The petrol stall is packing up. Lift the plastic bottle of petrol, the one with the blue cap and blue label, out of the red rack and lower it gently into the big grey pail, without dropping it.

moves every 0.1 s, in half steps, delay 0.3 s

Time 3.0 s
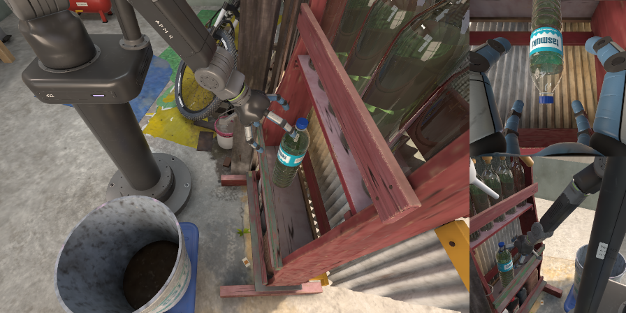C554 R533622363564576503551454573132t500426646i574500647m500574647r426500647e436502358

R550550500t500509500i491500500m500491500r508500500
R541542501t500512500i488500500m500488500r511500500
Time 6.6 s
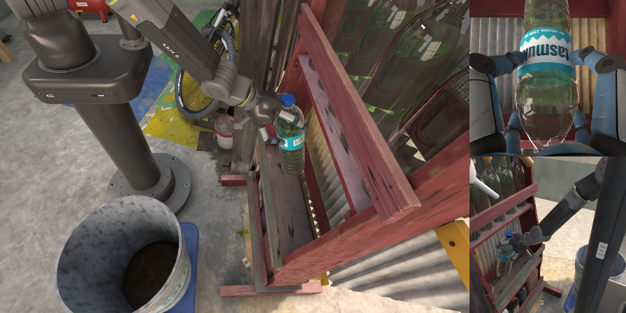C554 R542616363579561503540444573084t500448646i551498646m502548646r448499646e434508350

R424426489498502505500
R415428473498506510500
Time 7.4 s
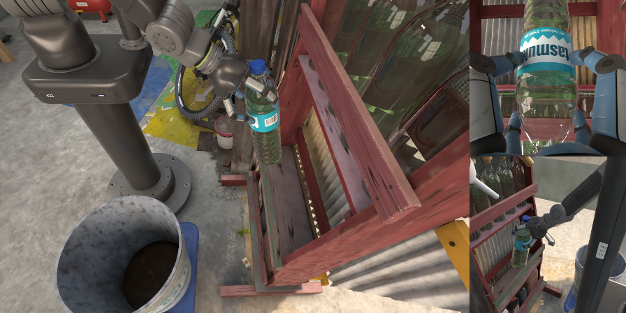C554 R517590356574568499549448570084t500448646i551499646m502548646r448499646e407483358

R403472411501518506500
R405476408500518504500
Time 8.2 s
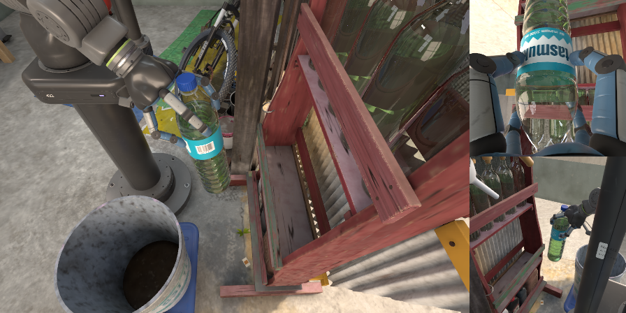C554 R482582326565575486567453558083t500448646i550499646m502548646r448499646e374479360

R415500396503520505500e464516492
R417502395502520504500e469518489
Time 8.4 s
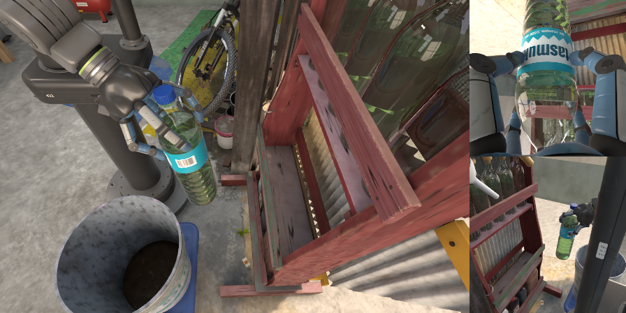C554 R475582318563576483570454554083t500448646i550499646m501548646r448499646e368480359

R417504395502518504500
R425504397500516504500
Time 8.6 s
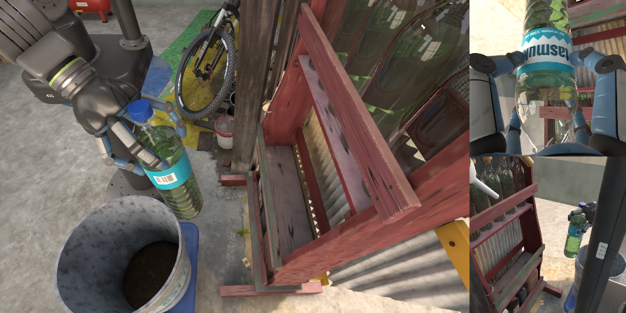C554 R467582308561577479574455550083t500449646i550499646m501548646r448499646e364482359

R434504406500516504500t501531491i449503478m495451478r547506482
R449504421499514503500
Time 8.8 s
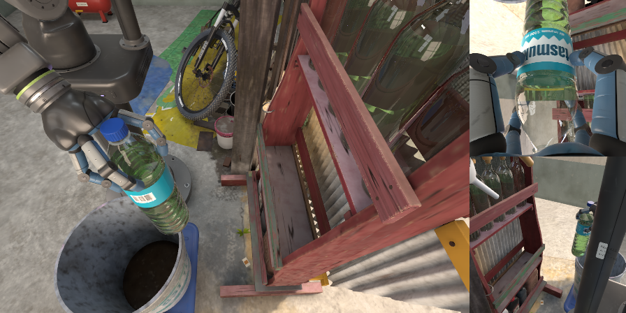C554 R460583299558578477578456545083t500449646i550499646m501548646r448499646e361483358

R461504439501512502500
R477500462
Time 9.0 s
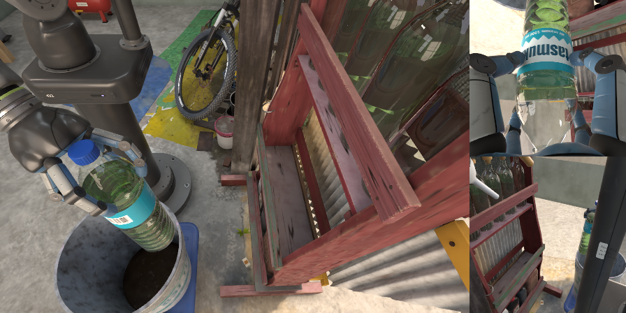C554 R453584290556579474580456540083t500449646i550499646m501548646r448499646e358486356

hold
hold
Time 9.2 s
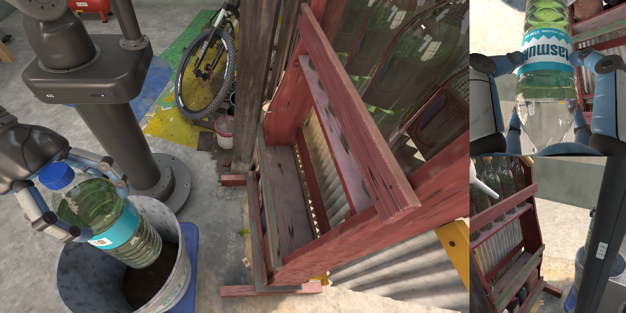C554 R447585282554580472583457536083t500449646i550499646m501548646r448499646e358487354

hold
Rt501531491r547507482
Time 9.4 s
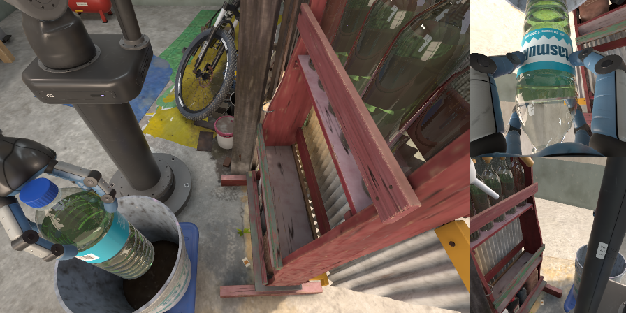C554 R445585277552580471584457534083t500449646i549499646m501548646r448499646e357489353

R498500501
R499522503
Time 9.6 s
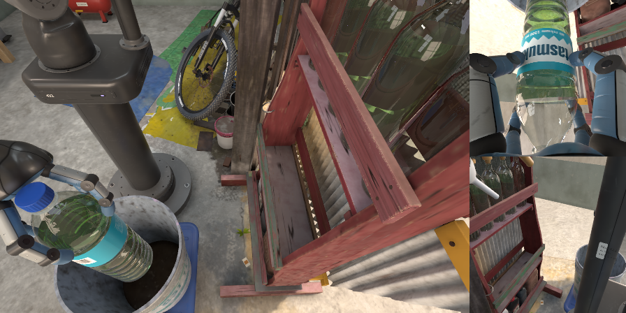C554 R445585277552580471584458534083t500449646i549499646m501548646r448499646e357489352

R499550503t501531491m494450477
R500582504
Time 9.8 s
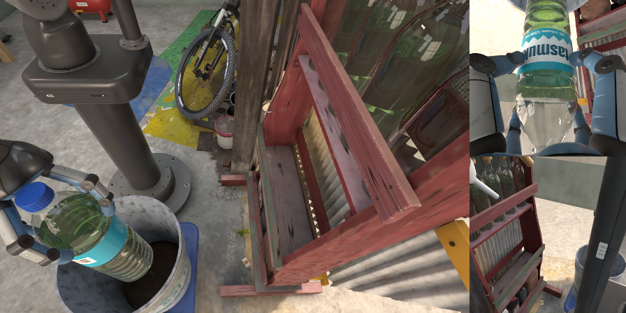C554 R445585277552580471584458534083t500449646i549499646m501548646r448499646e357489352

R500604504
R500620504t501531492i450502478r547508483
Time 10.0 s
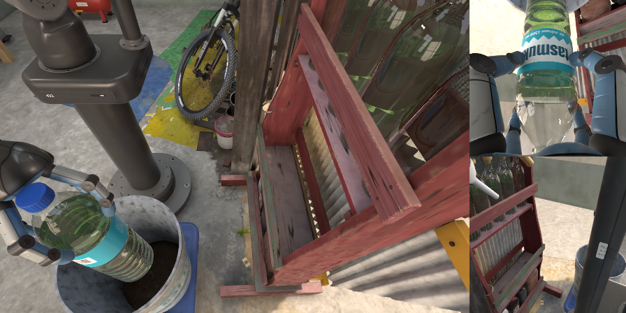C554 R445586277552580471584458534083t500449646i549500646m501548646r448499646e357489352

R499626503
R500628500
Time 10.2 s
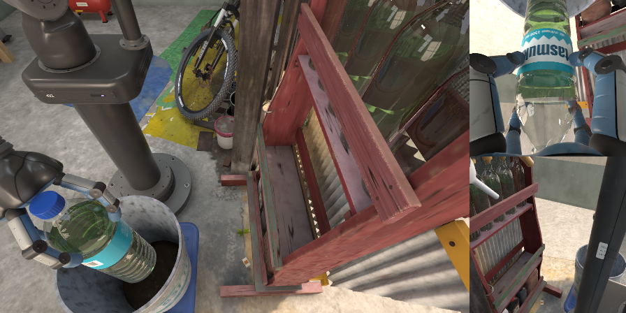C554 R445593277552580471584457534083t500449646i549500646m501548646r448499646e358492349

R500628500
R500628500
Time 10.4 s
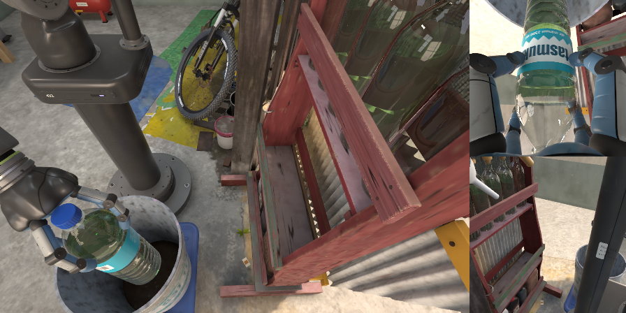C554 R445604277552580471584457534083t500449646i549500646m501548646r448499646e360496344

R499630503
R498630501
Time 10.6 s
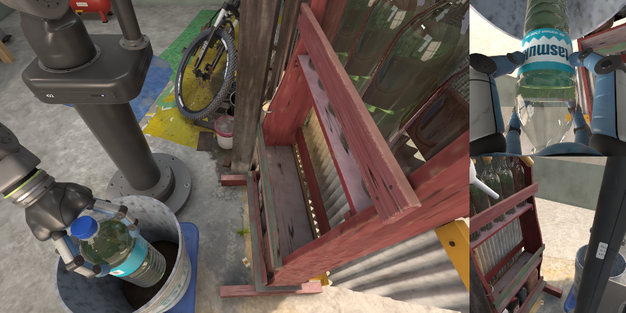C554 R445616277553580471584457534083t500449646i549500646m501548646r448499646e362502338

R497632499t501530492i450501478r547509483
R498630496
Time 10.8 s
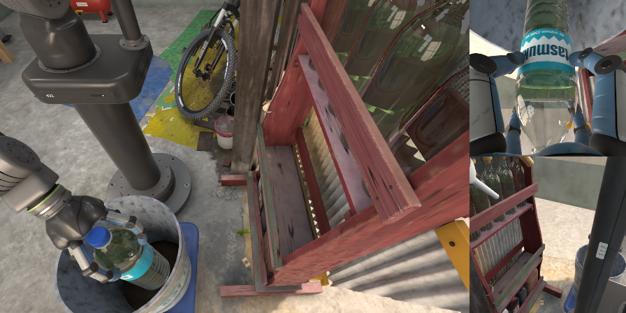C554 R445628277553580471584457534083t500449646i549500646m501548646r448499646e364509333

R499628498
R500616500
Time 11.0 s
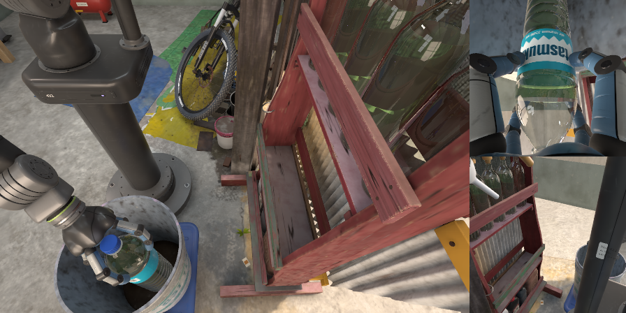C554 R445640277552580471584457534082t500449646i549500646m501548646r448499646e367517328

R501602502
R500580500
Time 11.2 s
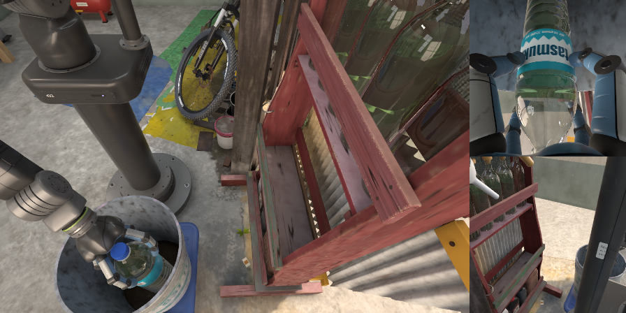C554 R445652277552580471584457534083t500449646i549500646m501548646r448499646e368527325

R498560501
R498542501
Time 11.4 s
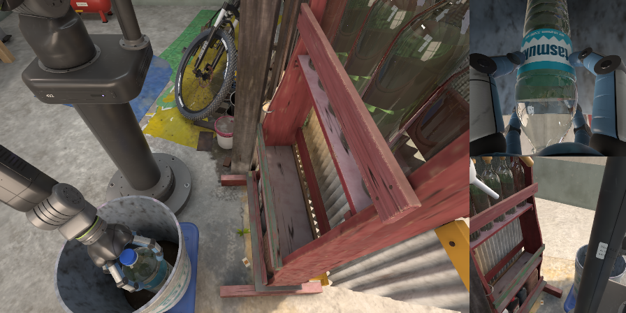C554 R445663277552580471584457534082t500449646i549500646m501548646r448499646e370537322

R496530502t501530492r546510483
R498522501
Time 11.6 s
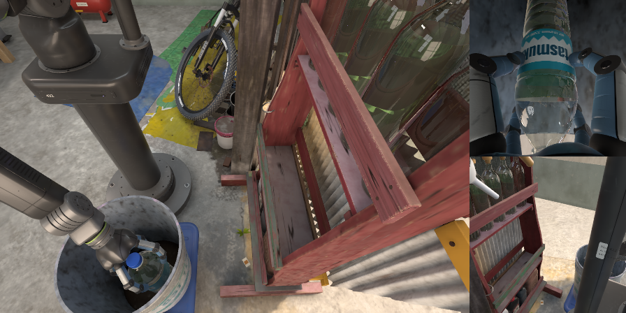C554 R446672277552580471584457534082t500449646i549500646m501548646r448499646e371545321

R496516500
R497512499
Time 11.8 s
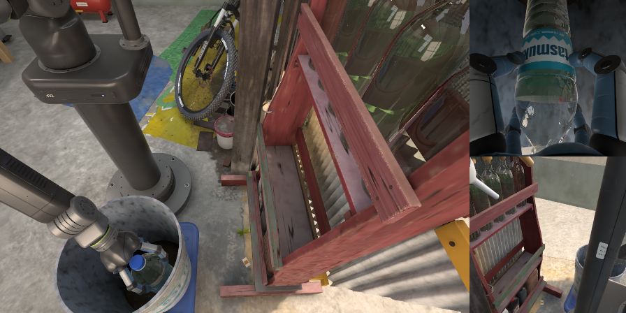C554 R445677277552580471584457534082t500449646i549500646m501548646r448499646e371549321

R496510502
R498504501t501530492m494449476
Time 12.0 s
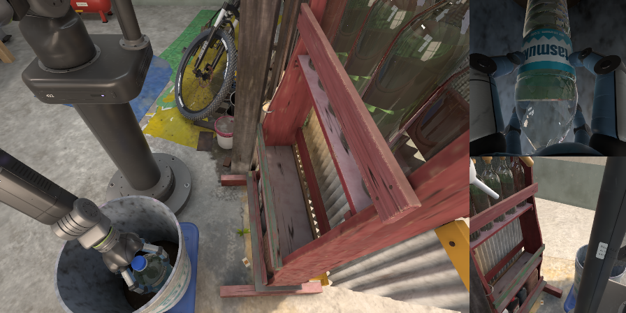C554 R445679277552580471584457534082t500449646i549500646m501548646r448499646e371552321

Rt501529492m494450477
R499502503
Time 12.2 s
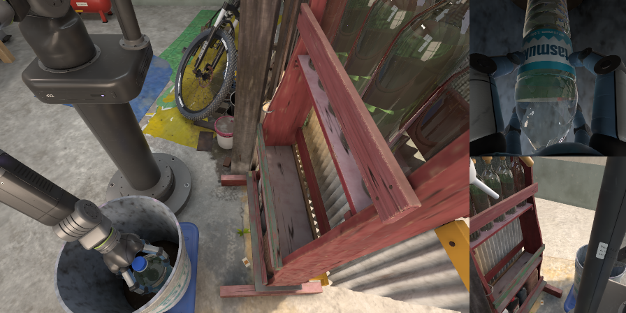C554 R445681277552580471584458534082t500449646i549500646m501548646r448499646e371553321

Rt501529492m494451478r547510483
hold
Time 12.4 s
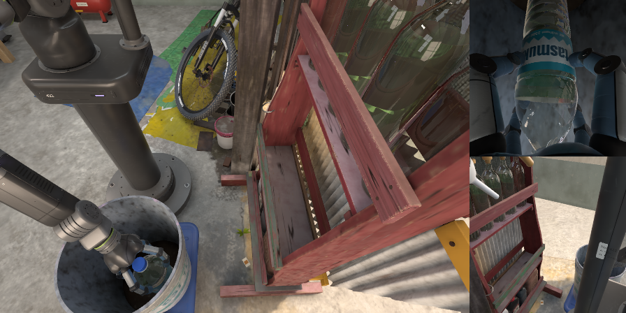C554 R445681277552580471584458534082t500449646i548500646m500548646r448500646e371554321

R501508502t501522495i461500486m497461486r538504489
Rt500508499i486500498m498486498r513503499
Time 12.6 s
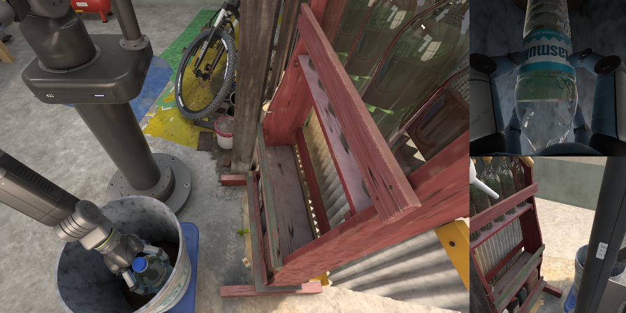C554 R445681277552580471584458534082t500450646i548500646m500548646r448500646e371554321

Rt500499500i501500500m500500501r500500501
R499506503t500498500m501500500r499500500
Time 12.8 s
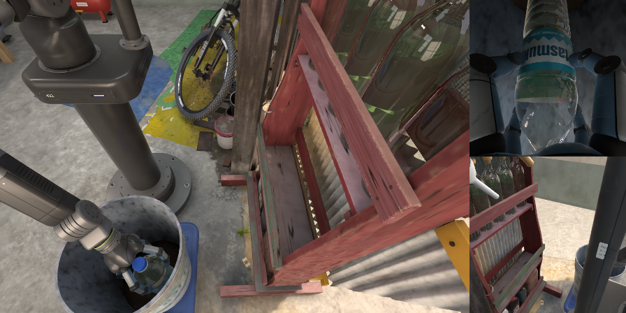C554 R445681277552580471584458534082t500450646i548500646m500548646r448500646e371554321

Rt500498500i502499500m501500500
Rt500498500i502499500m501500499r500500499
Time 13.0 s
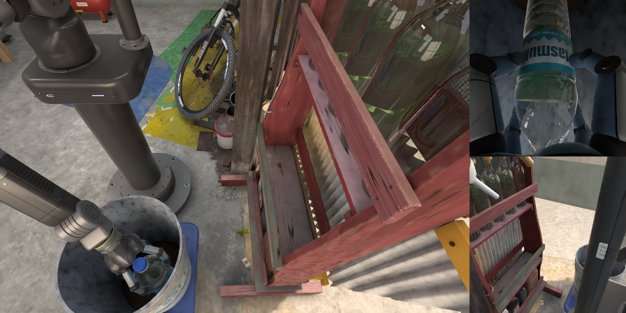C554 R445682277552580471584458534084t500450646i548501646m500549646r447500646e371554321

Rt500495500i507499500m501504500r497500500
Rt500493500i509499500m501506499r496500500
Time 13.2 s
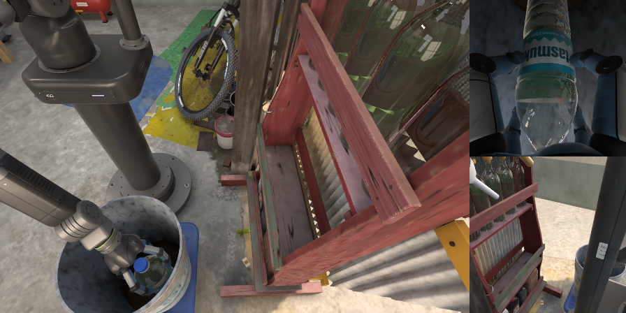C554 R445682277552580471584458534088t500448646i550502646m499552647r445500647e371554321

Rt500496500i506499500m500506499r496500500
Rt500499501m500505500r497500500
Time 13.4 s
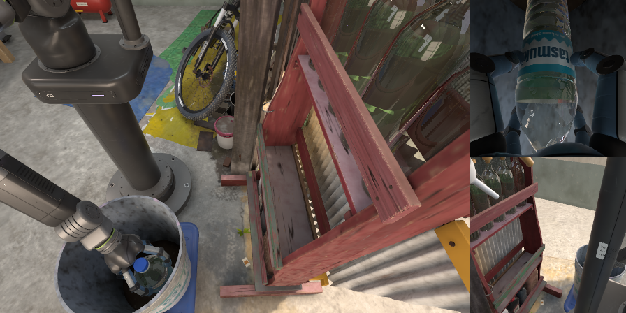C554 R445682277552580471584458534090t500447646i551501646m500553647r443500647e371554321

R498496501t500498501i503500500m500505500r496500500
R498480501t500492501i508500501m500509500r491500500
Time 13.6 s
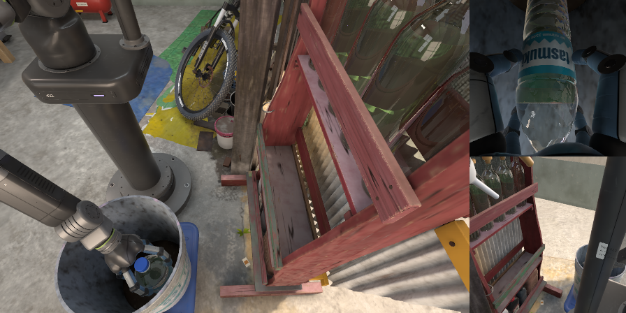C554 R445682277552580471584458534097t500443646i556501646m500556647r441500647e371555321

R499458503t500487500i513500500m500514499r486500499
R503428501i511500500m500511500r491500500
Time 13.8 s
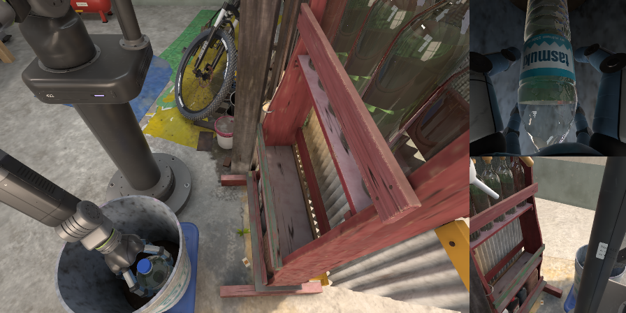C554 R445682277552580471584458534103t500442646i558500646m500560646r438500646e371555321

R503404501m500505500r497500500
R502382499i503500500m500499501
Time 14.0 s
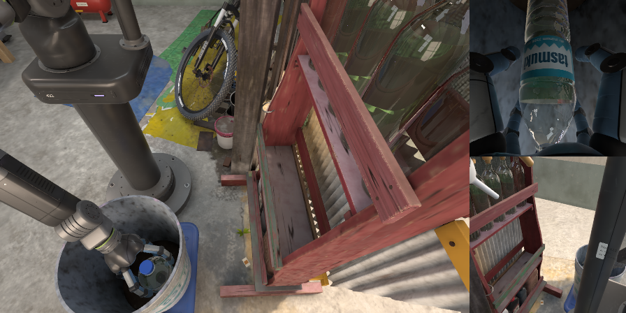C554 R445682277552580471584457534109t500439647i561500647m500564646r435500647e371554321

R499368498t500499500
R496360500m500498500
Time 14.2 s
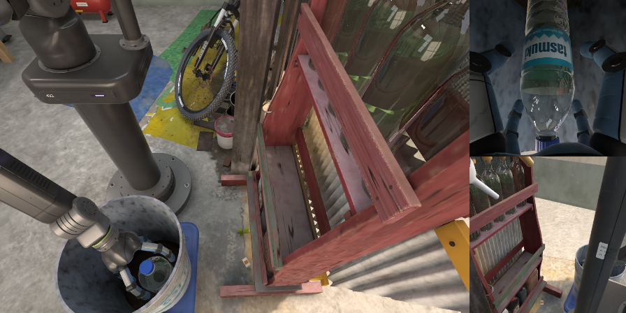C554 R445676277552580471584457534127t500430647i569500647m500573646r427500646e371548321

R490358503
R486364508
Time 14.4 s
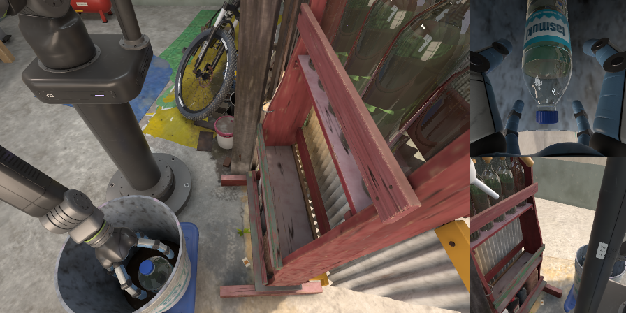C554 R445666277552580470584458534129t500429647i571500647m500574646r427500647e371539322

R483374511
R484396513
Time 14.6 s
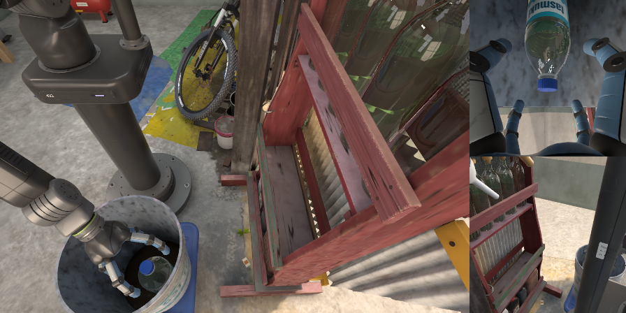C554 R445654277552580470584458534128t500428647i572500647m500573647r427500647e370528324

R486418512
R490452507
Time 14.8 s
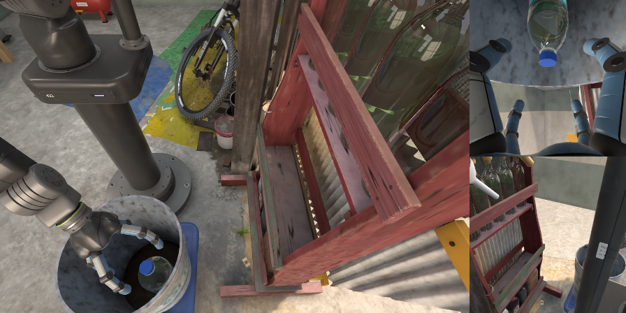C554 R444642278552580470584458534128t500428647i572500647m500572646r428500647e367518328

hold
R500496500
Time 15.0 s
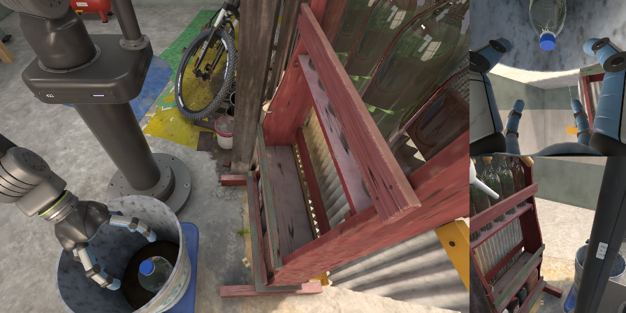C554 R442632279552580470584458534128t500428647i572500647m500572646r428500647e364510332

hold
hold
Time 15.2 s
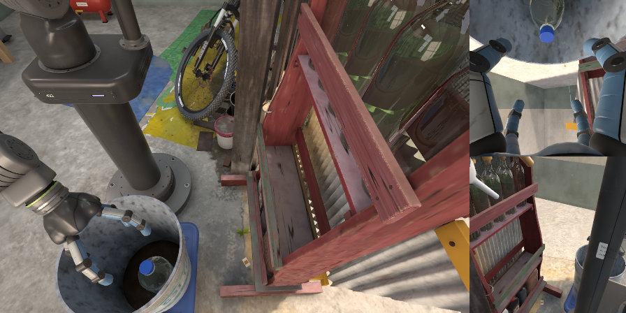C554 R441626280552580470584458534128t500428647i572500647m500572646r428500647e361506335

hold
R500500500
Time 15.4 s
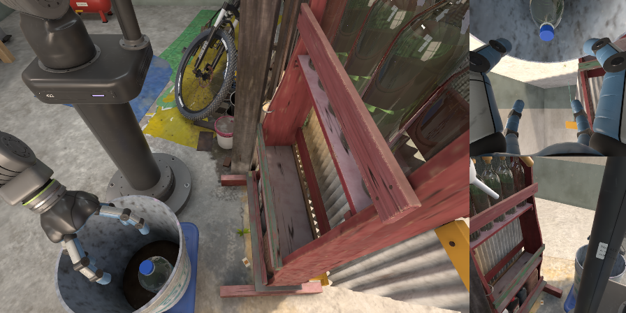C554 R441625280552580471584458534128t500428647i572500647m500572646r428500647e361506336

hold
hold
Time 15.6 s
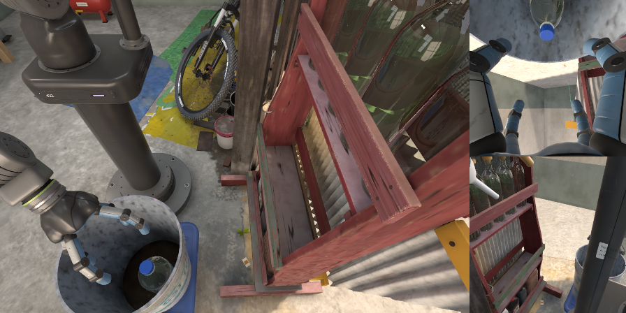C554 R441625280552580471584457534128t500428647i572500647m500572646r428500647e361506336

hold
hold
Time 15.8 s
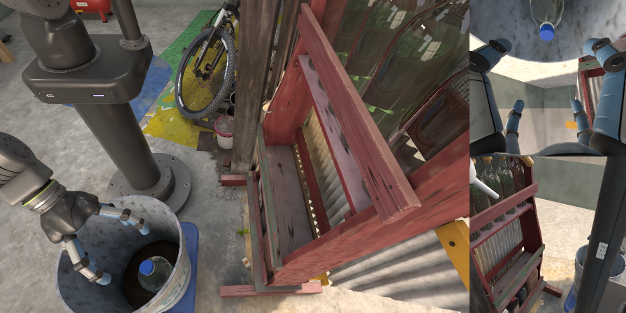C554 R441625280552580471584457534128t500428647i572500647m500572646r428500647e361506336

hold
hold
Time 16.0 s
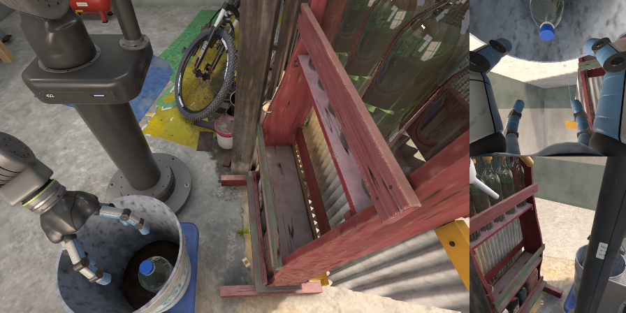C554 R441625280552580471584457534128t500428647i572500647m500572646r428500647e361506336

hold
